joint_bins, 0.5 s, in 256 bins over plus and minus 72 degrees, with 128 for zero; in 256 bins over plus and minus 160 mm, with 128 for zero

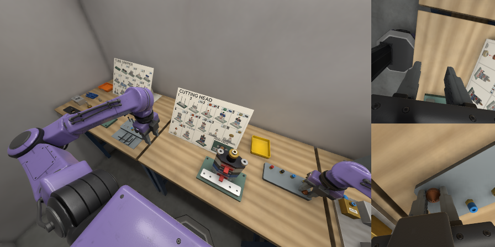R joints 102 59 55 91 -62 -78 -110, 524 -364 29, 0 -1 -100, 34 94 -1, 25. L joints 151 98 42 137 -37 -131 1, 335 334 200, 0 0 -100, 100 0 0, 42. Torso joints 788. Base. Camera 119 39 653, 59 33 -73, 49 -87 0

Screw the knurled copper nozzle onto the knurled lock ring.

138 131 128 132 135 117 132 35 128 128 128 128 128 128 128 114 128 128 128 128
